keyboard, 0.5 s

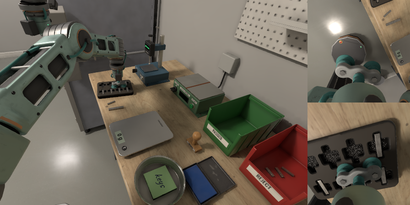R -163 479 717, 0 100 0, 96 0 27, 40. L -325 212 504, 0 100 0, 95 0 -32, 40. Camera 501, 3 63 78, 100 -5 0

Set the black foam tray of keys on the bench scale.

R> f4 w1 x40
